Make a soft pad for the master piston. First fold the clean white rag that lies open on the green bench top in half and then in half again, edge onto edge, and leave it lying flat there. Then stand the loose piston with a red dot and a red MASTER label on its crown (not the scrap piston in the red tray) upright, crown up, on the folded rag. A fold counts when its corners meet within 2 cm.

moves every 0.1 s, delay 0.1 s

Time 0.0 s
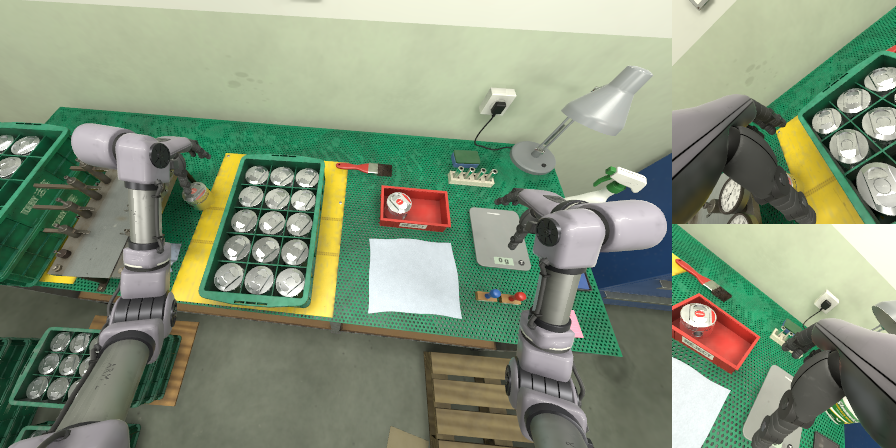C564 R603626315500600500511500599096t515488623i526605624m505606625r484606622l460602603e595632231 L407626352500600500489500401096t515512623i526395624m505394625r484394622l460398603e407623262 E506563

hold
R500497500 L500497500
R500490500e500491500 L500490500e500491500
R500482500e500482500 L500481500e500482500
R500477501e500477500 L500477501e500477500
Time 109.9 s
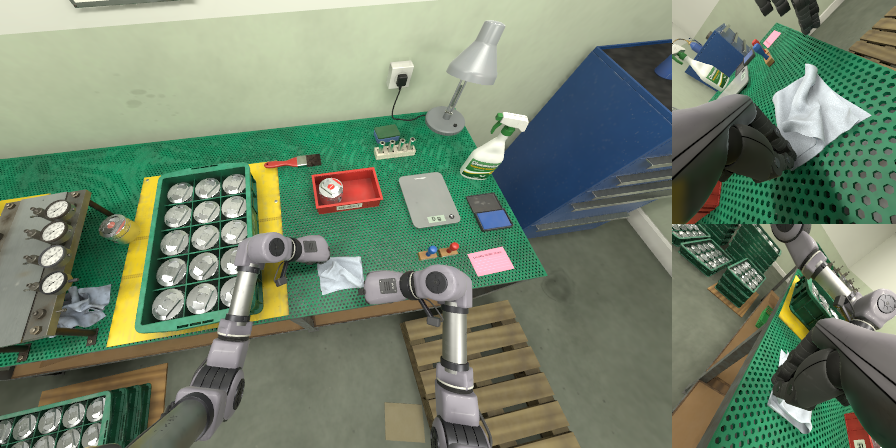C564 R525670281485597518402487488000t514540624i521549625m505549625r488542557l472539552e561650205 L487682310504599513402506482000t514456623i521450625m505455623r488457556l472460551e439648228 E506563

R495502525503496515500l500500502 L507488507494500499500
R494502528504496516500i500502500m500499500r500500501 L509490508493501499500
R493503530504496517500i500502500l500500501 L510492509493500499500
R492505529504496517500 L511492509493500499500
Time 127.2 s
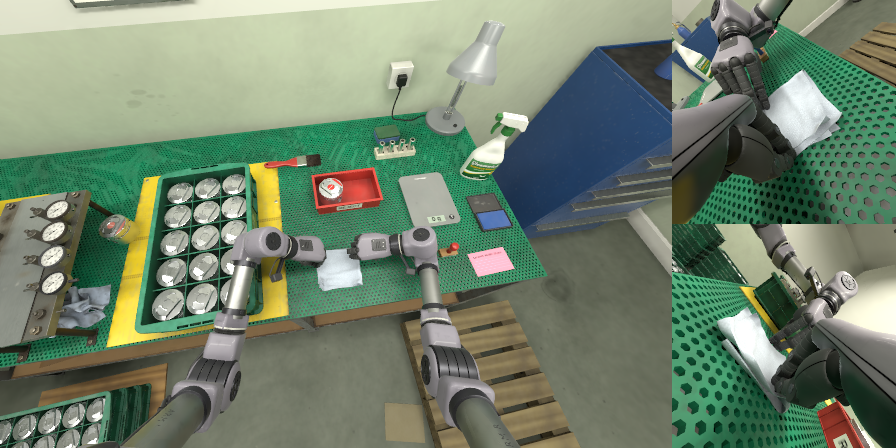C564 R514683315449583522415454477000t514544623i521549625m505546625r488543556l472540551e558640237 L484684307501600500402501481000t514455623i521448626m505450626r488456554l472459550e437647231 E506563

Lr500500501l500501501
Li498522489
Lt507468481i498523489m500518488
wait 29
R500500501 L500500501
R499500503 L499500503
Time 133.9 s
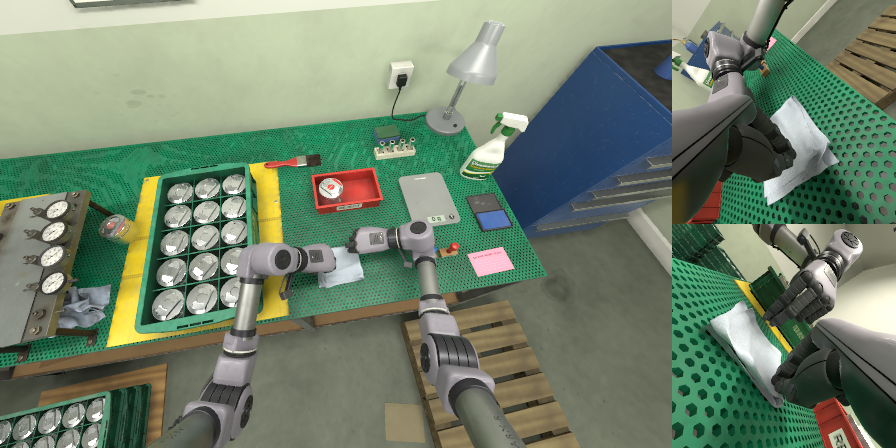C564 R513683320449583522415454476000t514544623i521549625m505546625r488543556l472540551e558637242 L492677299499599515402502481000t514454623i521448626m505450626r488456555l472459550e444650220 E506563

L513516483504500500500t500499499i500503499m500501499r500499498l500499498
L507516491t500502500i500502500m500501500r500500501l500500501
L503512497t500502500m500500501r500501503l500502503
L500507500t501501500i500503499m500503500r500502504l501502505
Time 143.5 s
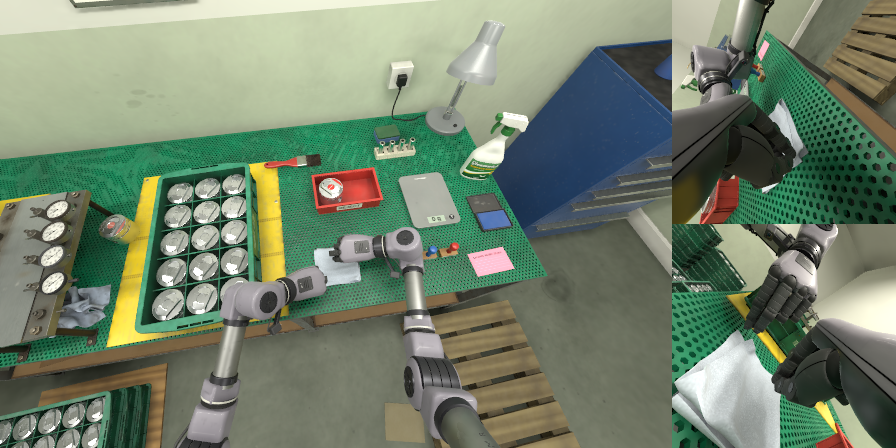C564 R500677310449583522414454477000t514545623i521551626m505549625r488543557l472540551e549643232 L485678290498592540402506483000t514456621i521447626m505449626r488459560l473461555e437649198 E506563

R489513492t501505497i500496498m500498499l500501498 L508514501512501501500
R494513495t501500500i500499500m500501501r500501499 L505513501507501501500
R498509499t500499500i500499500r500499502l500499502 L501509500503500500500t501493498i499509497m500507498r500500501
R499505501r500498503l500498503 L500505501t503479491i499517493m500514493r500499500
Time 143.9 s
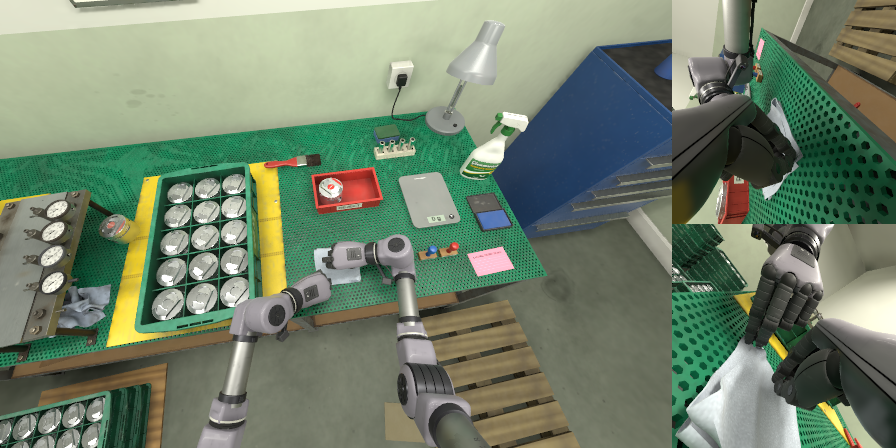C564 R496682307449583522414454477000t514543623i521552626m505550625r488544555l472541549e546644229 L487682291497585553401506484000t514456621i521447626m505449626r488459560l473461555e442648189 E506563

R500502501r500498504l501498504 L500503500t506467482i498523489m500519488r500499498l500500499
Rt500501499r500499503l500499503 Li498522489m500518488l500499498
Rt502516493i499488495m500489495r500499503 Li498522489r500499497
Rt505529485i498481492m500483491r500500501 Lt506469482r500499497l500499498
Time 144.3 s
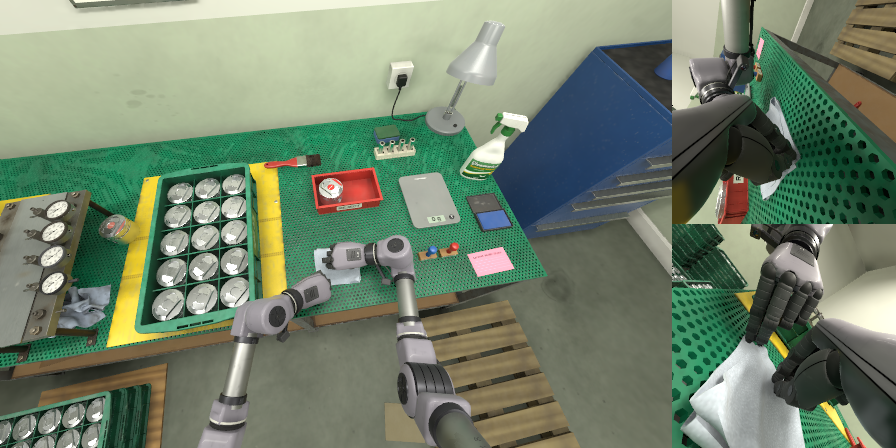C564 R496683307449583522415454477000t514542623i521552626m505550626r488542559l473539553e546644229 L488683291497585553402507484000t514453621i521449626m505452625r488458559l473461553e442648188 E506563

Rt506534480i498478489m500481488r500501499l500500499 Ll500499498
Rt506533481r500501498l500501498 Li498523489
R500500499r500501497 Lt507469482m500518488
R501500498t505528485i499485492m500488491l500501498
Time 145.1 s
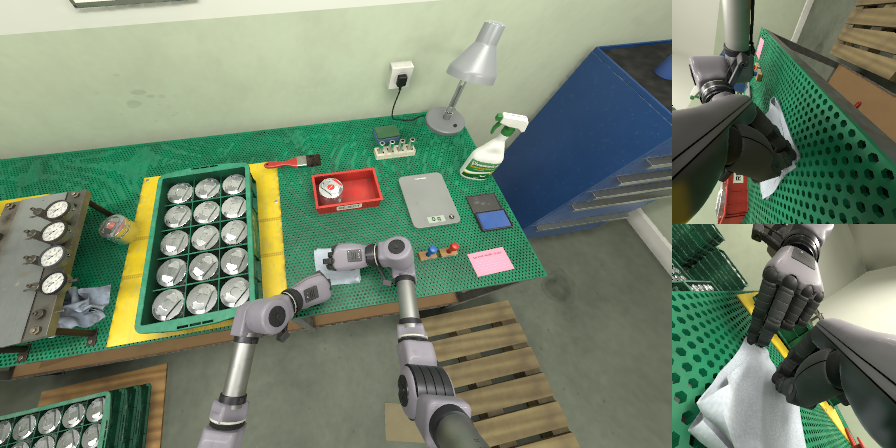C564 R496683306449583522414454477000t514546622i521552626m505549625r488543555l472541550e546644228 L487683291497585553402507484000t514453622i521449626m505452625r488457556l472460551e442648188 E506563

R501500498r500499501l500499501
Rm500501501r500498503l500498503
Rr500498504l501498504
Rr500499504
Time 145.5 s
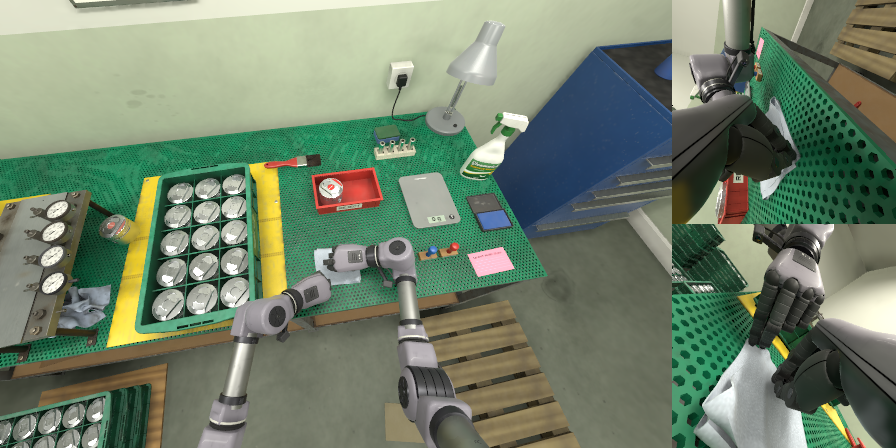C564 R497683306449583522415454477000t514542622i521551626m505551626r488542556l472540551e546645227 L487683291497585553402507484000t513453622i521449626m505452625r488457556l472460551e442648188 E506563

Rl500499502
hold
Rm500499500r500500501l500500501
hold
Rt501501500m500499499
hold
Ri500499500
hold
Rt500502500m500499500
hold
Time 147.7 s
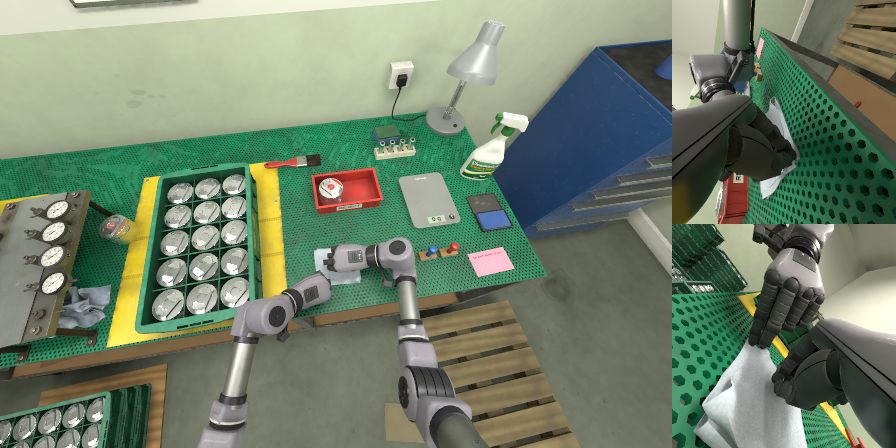C564 R497683306449583522415454477000t514542623i521552626m505551626r488542560l473539554e546645227 L487683291497585553402507484000t514453622i521449626m505452625r488457556l472460551e442648188 E506563

Rm500497499
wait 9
R499501500i500497499 L500501499503500501500
R498501501 L501501498507500502500
R498501501 L501502497510499503500
R499501501 L500502498512499503500
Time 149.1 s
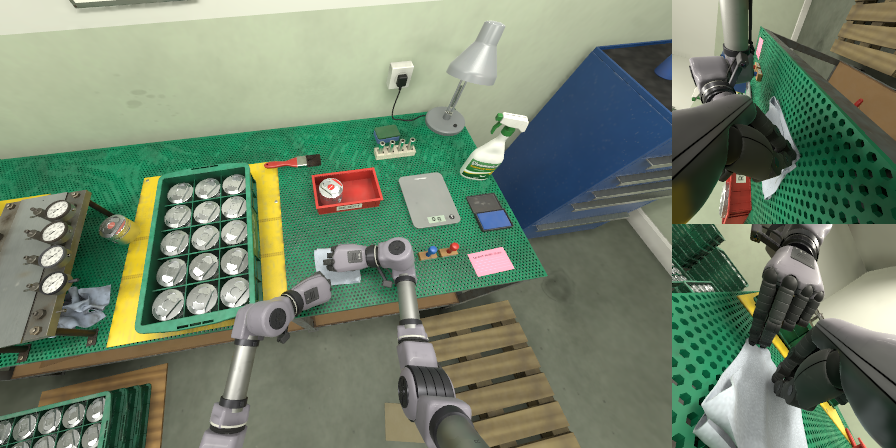C564 R496683306449583522415454477000t514542623i521552626m505550626r488542560l473539554e546644228 L488683291496582557401506484000t514453622i521449626m505452625r488457556l472460551e444647186 E506563

Rt502508498i499492498m500492497l500500501 L500501498510500502500
R500501500t504522490i499484494m500485492l500499500 L500501499508500502500
Rt506534481i498477489m500480487r500500499l500500499 L500501500
R500501499t506535481i498477489m500481487r500501497l500501498
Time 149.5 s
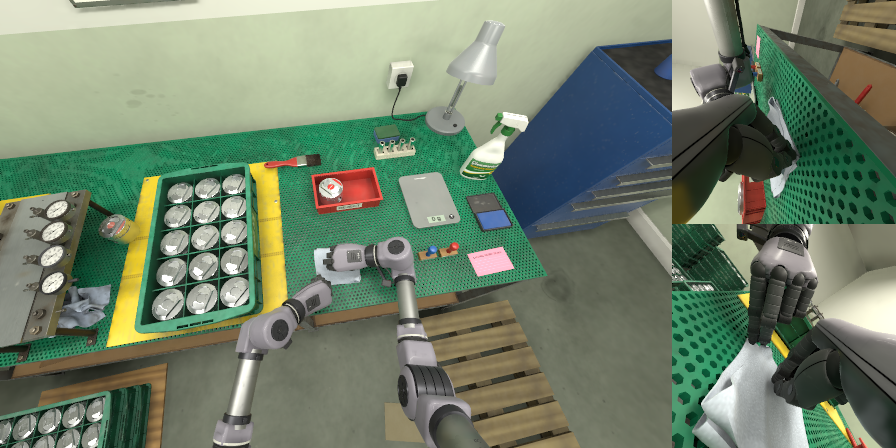C564 R496683306449583522415454477000t514543623i521551626m505548626r488542560l473539555e546644228 L487683291493573568401505484000t514453622i521449626m505452625r488457556l472460551e447645180 E506563

R501500498l500501498
R502500496l500501498
R502500496r500501498l500501498
R502500496t507533481
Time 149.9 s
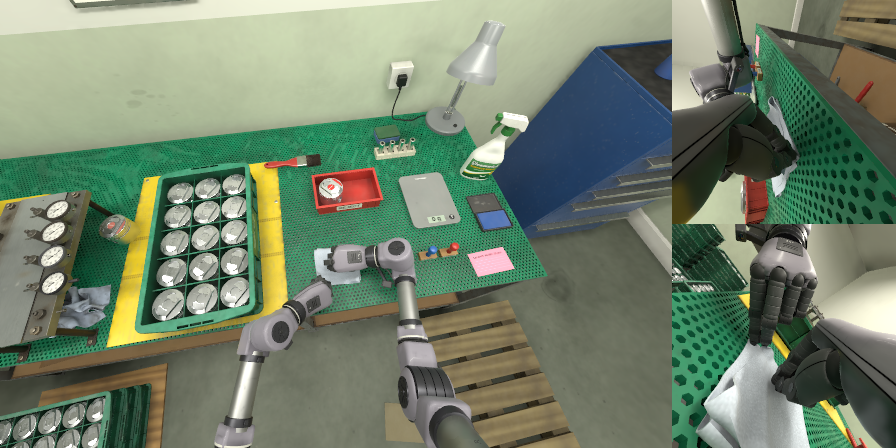C564 R497683305449583522414454477000t514546623i521550625m505547625r488542557l472539553e546645227 L487683290493572569401505484000t514453622i521449626m505452625r488457556l472460551e447645179 E506563

R501500498
hold
hold
hold
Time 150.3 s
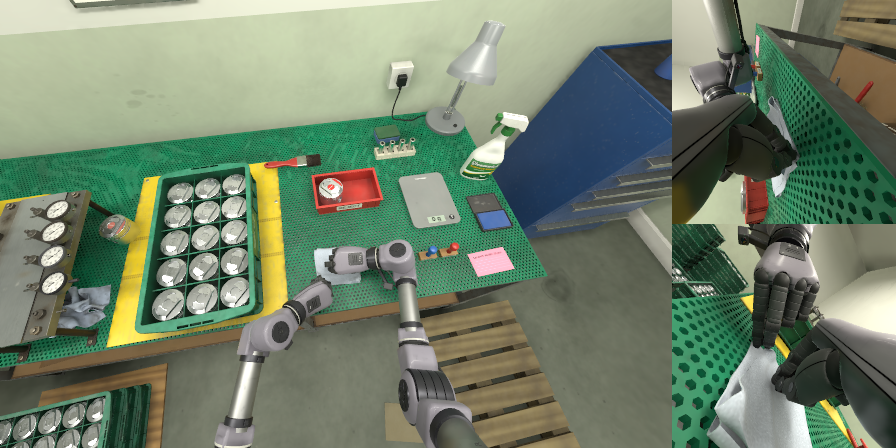C564 R497683304449583522415454477000t514546623i521550625m505547625r488543556l472540551e546645226 L487683290493572569401505484000t514453622i521449626m505452625r488457556l472460551e447645179 E506563

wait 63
R500501500
hold
R500501500
R500501499
R501500498
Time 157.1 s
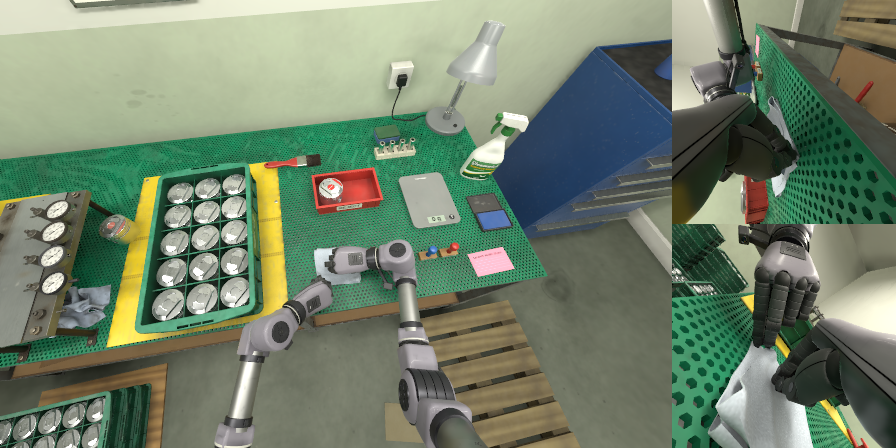C564 R497684304449583522415454477000t514546623i521550625m505547625r488543556l472540551e546645226 L487683290493572569401505484000t514453622i521449626m505452625r488457556l472460551e447645179 E506563

R502500496
R502500496
R502501496
hold
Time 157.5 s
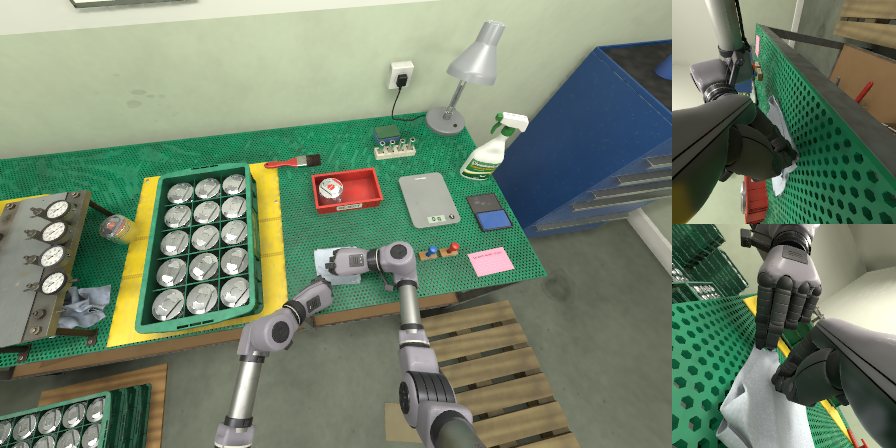C564 R498684303449583522415454477000t514546623i521550625m505547625r488543556l472540551e546645225 L488683290493572569401505484000t513453622i521449626m505452625r488457556l472460551e447645179 E506563

hold
R500500500
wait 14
R500501499
R501501498
R501501497
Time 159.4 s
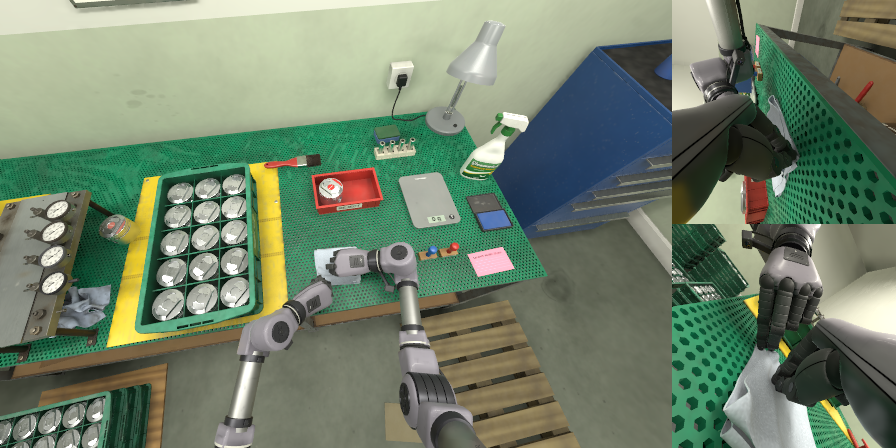C564 R498684303449583522415454477000t514546623i521550626m505547625r488543556l472540551e547646224 L487683290493572569401505484000t513453622i521449626m505452625r488457556l472460551e447645179 E506563

R502500497
R501500497
hold
hold
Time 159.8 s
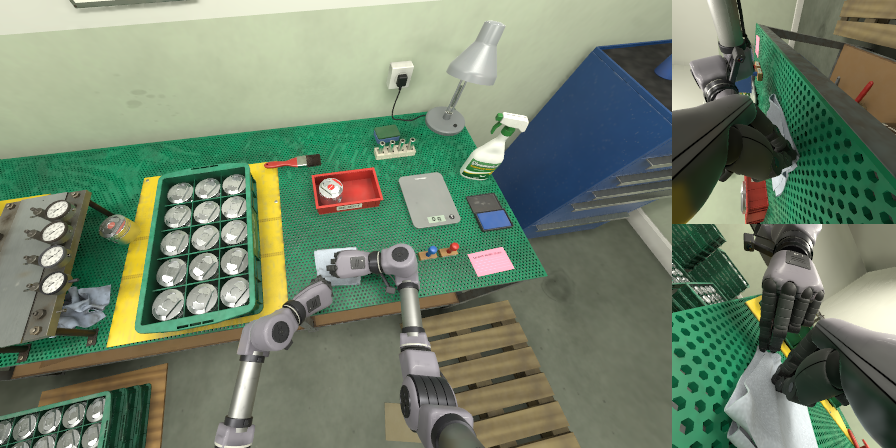C564 R498684302449583522414454477000t514546623i521550626m505547625r488543556l472540551e547646223 L488683290493572569401505484000t513453622i521449626m505452625r488457556l472460551e447645179 E506563

L500499499
L499497498
L496493495
L492490493
L489488491
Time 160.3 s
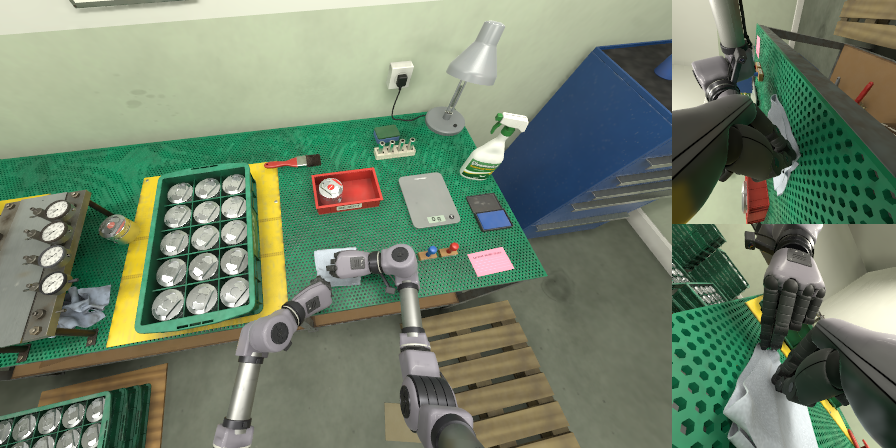C564 R498684302449583522415454477000t514546623i521550626m505547625r488543556l472540551e547646223 L487682290493572569401505484000t513453622i521449626m505452625r488457556l472460551e446644178 E506563

L487487490
L486488491495500499500
L485489494490500498500
L487492497490500499500t502499500i500503499m500501499r500500499l500500499
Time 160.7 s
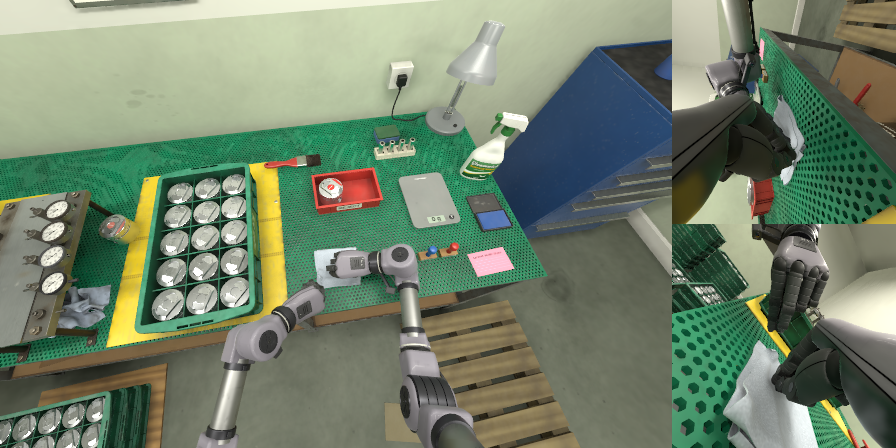C564 R498684301449583522415454477000t514546623i521550626m505547625r488543556l472540551e547646223 L482677285493574567401505484000t513453622i521449626m505452625r488457556l472460551e438643176 E506563

L491494499493500499500t501502500i500502499m500499499r500501500l500501500
Lt501503500i500501499m500499499r500501502l500501502
Lm500500499r500502504l500501503
Lt500501500i500503499r500501504l500501503
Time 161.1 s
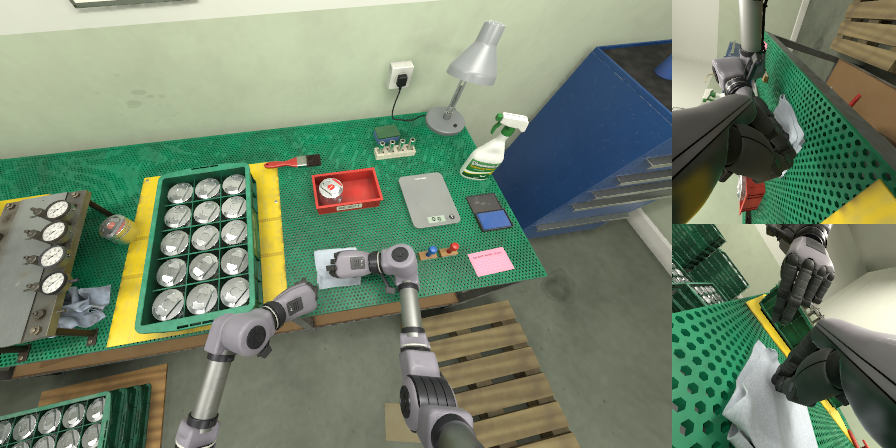C564 R498684302449583522415454477000t514546623i521550626m505547625r488543556l472540551e547646223 L478675284494581559401505484000t514454622i521447626m505449626r488458556l472460551e429644181 E506563

hold
R501499500 L500500500499500500500
R501494500 L501501503496500500500t500501500i500503499
R503488501 L502502507493500499500i500502499
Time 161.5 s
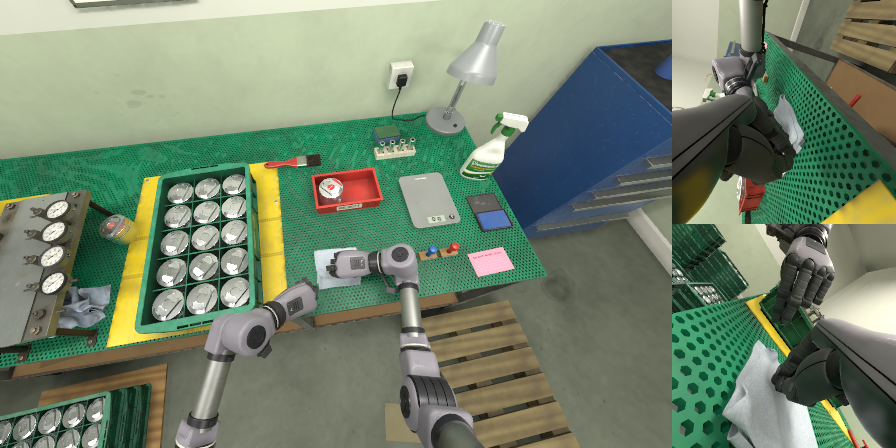C564 R498684302449583522415454477000t514546623i521550626m505547625r488543556l472540551e547646223 L478675284494581558401505484000t514455622i521447626m505449626r488459560l473461554e429644181 E506563

R510487505 L503503511490500498500
R519489510 L504504514486500497500t500502500
R527493514 L505504516484500496500i500502500m500500501
R531497515t502502500i500497499m500500499r500499501l500499501 L506505518483500496500m500500501
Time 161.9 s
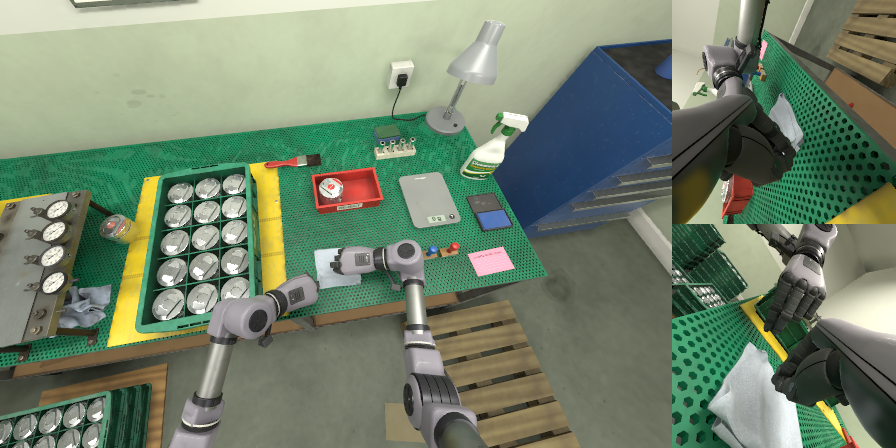C564 R503679303449583522414454477000t514546623i521550626m505547625r488543556l472540551e550646225 L479676288497589546402505483000t514455622i521447626m505449625r488459560l473461554e430647191 E506563

R528505513r500498504l500499503 L508510519485500497500m500499500
R522513510m500500498r500498505l500498504 L510515518488500498500m500500499
R513514505t502508497i499493497m500496497r500500501l500500499 L508514511493500499500
R504511501r500501497 L504510504
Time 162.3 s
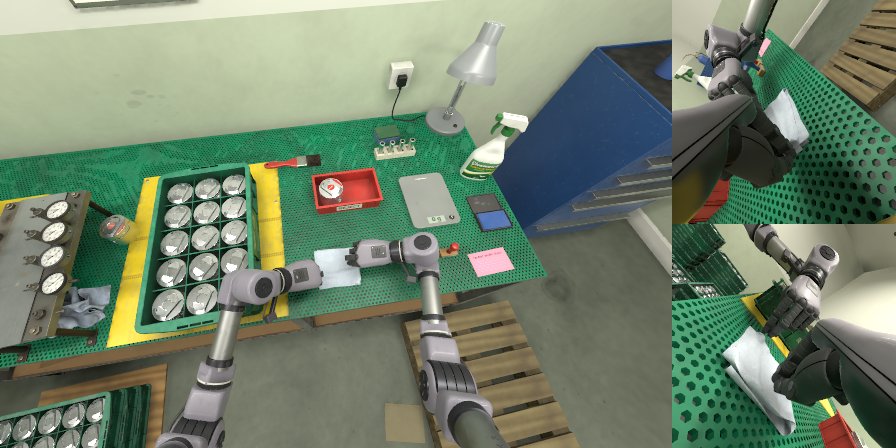C564 R514681309449583522415454476000t514544624i521552626m505550626r488541559l473539554e558643230 L483681294501596527402506482000t514456622i521447626m505449626r488459560l473461554e433650207 E506563

R499507499t503521490i499483493m500486493r500501497l500501498 L501506499
R499505499t506532481i498476489m500480488r500501498l500501498 L499504499t501494498i499508497m500506498r500500501l500500501
Rt506533480i498475488m500480488r500501499 Lt503480492i499516494m500513494
Lt505468482i498523489m500519489r500500499l500500499
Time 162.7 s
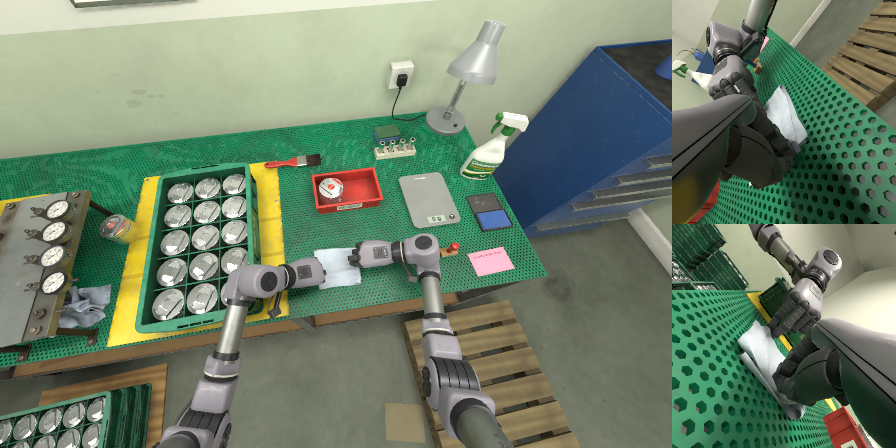C564 R515684309449583522415454477000t514546623i521552626m505548625r488543557l472540552e558643231 L484684295501597525402506482000t514456622i521448626m505450625r488459560l473461554e435650208 E506563

Lt505467482i498523489r500499497l500499498
L500501500t506468482m500517489
Lr500499497l500499498
Lm500517488l500499498
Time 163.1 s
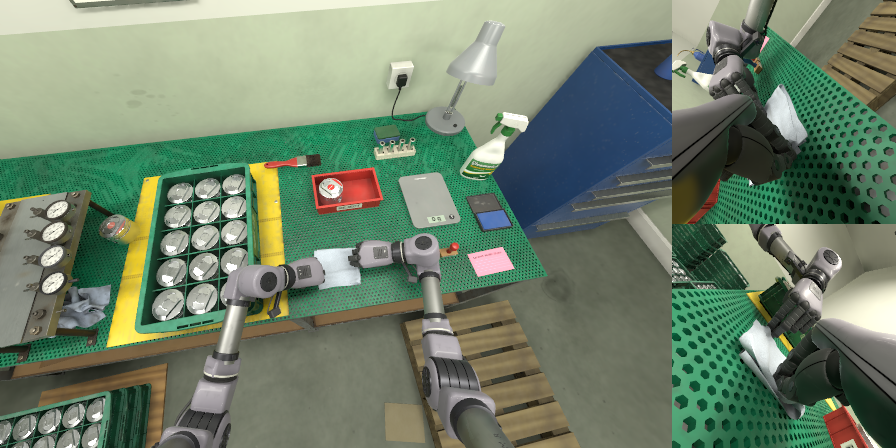C564 R515684309449583522415454477000t514547622i521551626m505547625r488543556l472540550e558643231 L484684296501597525402506482000t514453622i521449626m505452625r488458558l472461553e435650208 E506563

L500501499t507468482i498523489m500518488r500499498
L500501497
L501501495
L501500494
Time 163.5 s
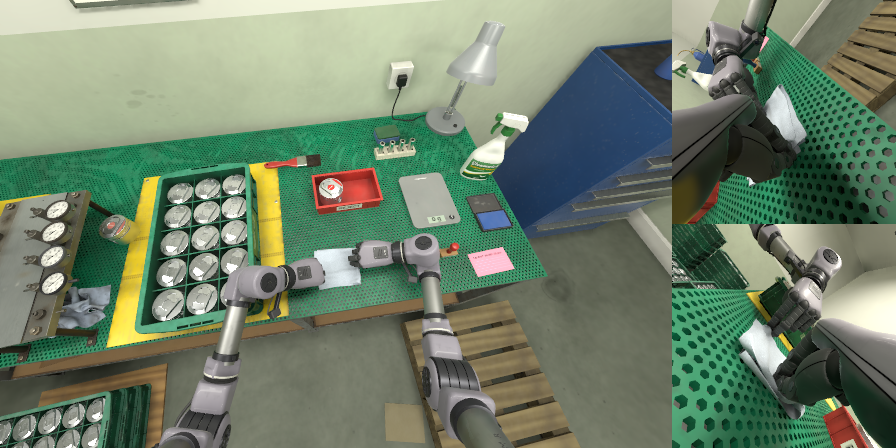C564 R515684309449583522415454477000t514547622i521551626m505547625r488543556l472540550e558643231 L484684295501597525402506482000t514453622i521449626m505452625r488457556l472460551e435650208 E506563

L501500494
L501501496
hold
L500499499
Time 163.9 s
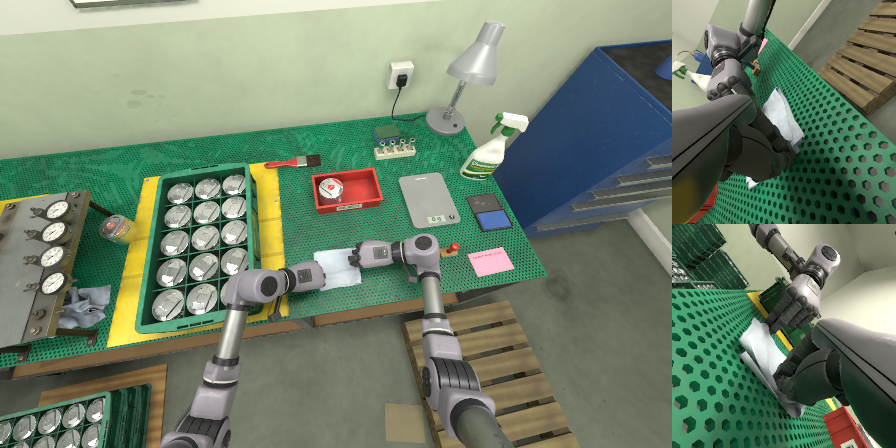C564 R515684309449583522415454477000t514547622i521551626m505547625r488543556l472540550e559643231 L484684293501597525402506482000t514453622i521449626m505452625r488457556l472460551e435650206 E506563

L498497499
L496492501
L494488503
L493486505
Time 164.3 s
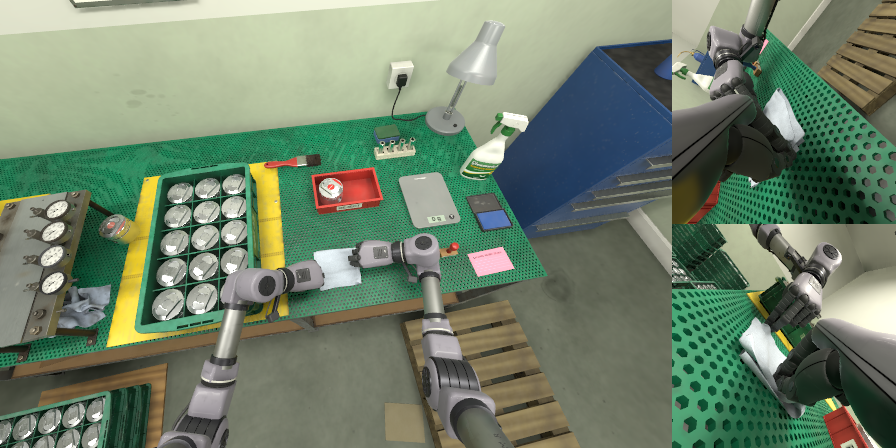C564 R515684309449583522415454477000t514547622i521551626m505547625r488543556l472540550e558643231 L483681293501597525402506482000t514453622i521449626m505452625r488457556l472460551e434650206 E506563

L493487507
L495490507t502497499i500506498m500501498
L498494506t501499499i500502499m500500499r500500499l500499499
L500497504t501500499i500502499m500499499l500500499
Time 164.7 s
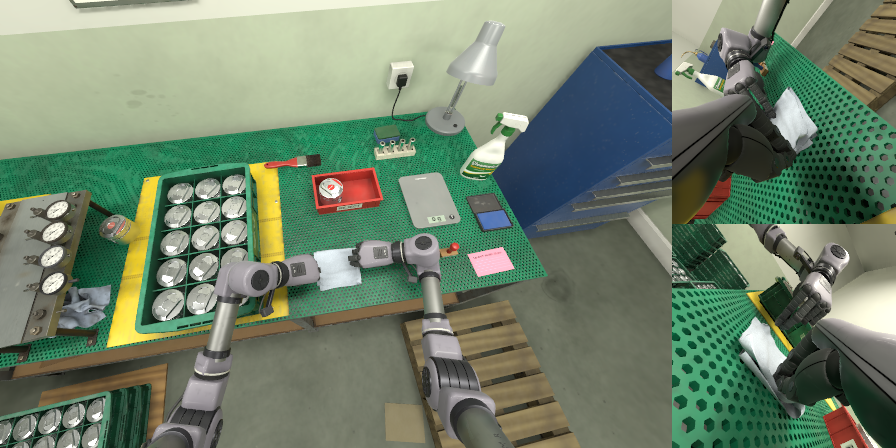C564 R515684309449583522415454477000t514547622i521551626m505547625r488543556l472540550e559643231 L481677296501597525402506482000t514454623i521448626m505451625r488457556l472460551e430649210 E506563

Lt501494497i500505498m500503498r500499499l500499498
Lt500499499i500502499m500501499r500499498
Lt500501500i500501500m500499500r500501501l500501501
Li500500499r500502503l500502503
L500501503499500500500t500501499r500502505l500502504
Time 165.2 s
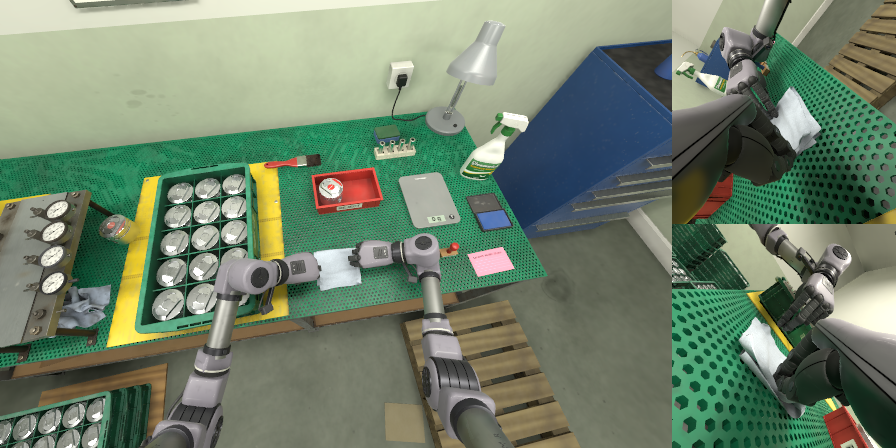C564 R515684309449583522415454477000t514547622i521551626m505547625r488543556l472540550e558643231 L481676297501597525402506482000t514456622i521449626m505450625r488456554l472459549e430649211 E506563

L502502509496500500500l500501503
L504502517493500500500i500499500r500501503
L506503523491500501500l500500501
L507507524492500501500
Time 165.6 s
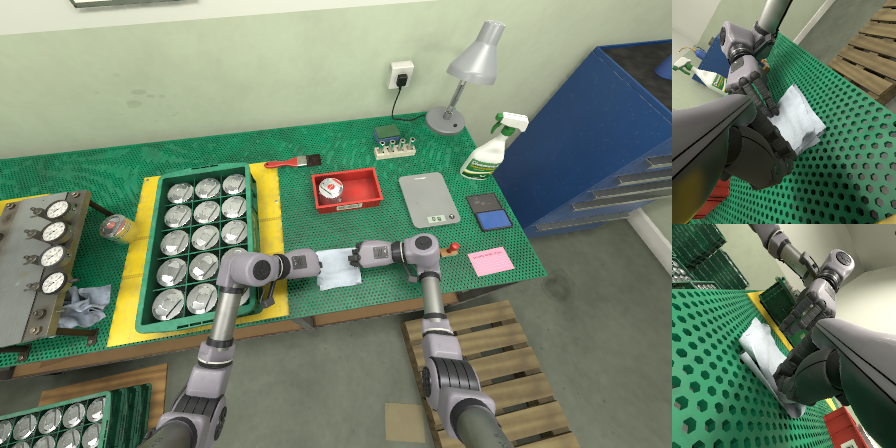C564 R515684309449583522414454477000t514547622i521551626m505547625r488543556l472540550e558643231 L481677300501598520402505481000t513458622i521450625m505449625r488459559l473461554e432649217 E506563

L507513522493500500500t500499500m500501500
L505515516495500500500l500501501
L502512508
L500508501
